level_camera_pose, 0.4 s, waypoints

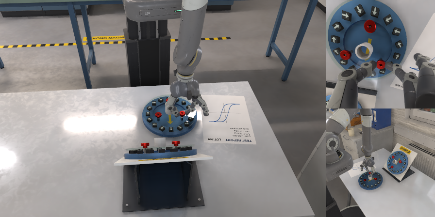R 84 801 832, -1 100 0, 96 1 26, 21, tips 0 -23 175, 30 97 175, 0 21 178, -30 95 176. Base. Camera 1600, 0 69 73, 100 -1 0
R521700458499600500596501526021t500500500i500500500m500500500r500500500 B500500500

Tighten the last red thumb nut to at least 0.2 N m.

R521700458499600500596501527026t500497500i500499501m500503500
